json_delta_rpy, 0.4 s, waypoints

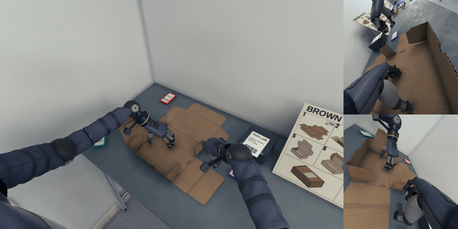R 579 -126 938, 9 11 -99, 62 77 14, 13, tips 17 27 106, 18 67 107, 6 44 74, -9 40 66, -21 39 59. L 604 121 866, 2 -1 -100, -18 98 -1, 83, tips 16 4 124, 21 -94 126, 4 -95 125, -13 -97 121, -27 -96 107. Base. Camera 112 -276 1655, 61 39 -69, 47 -88 -9

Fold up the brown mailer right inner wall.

{"right": {"position": {"x": -57.6, "y": -48.7, "z": -48.5}, "rotation": {"roll": 0.1, "pitch": 0.6, "yaw": 0.1}, "thumb": {"thumb_x": 0.1, "thumb_y": 0.5, "thumb_z": 0.1}, "index": {"index_x": 0.1, "index_y": 0.8, "index_z": 0.0}, "middle": {"middle_x": 0.0, "middle_y": 0.0, "middle_z": 0.1}, "ring": {"ring_x": 0.0, "ring_y": 0.0, "ring_z": 0.1}, "little": {"little_x": 0.1, "little_y": -0.1, "little_z": -0.4}}, "left": {"position": {"x": -2.3, "y": 3.9, "z": -21.1}, "rotation": {"roll": 0.6, "pitch": 0.8, "yaw": 0.1}, "grip": 0.85, "thumb": {"thumb_x": -0.8, "thumb_y": -2.3, "thumb_z": 0.5}, "index": {"index_x": 0.0, "index_y": -1.1, "index_z": -0.2}, "middle": {"middle_x": -0.1, "middle_y": -0.2, "middle_z": 0.7}, "ring": {"ring_x": -0.1, "ring_y": 0.5, "ring_z": 0.0}, "little": {"little_x": -0.2, "little_y": -1.3, "little_z": -0.2}}}
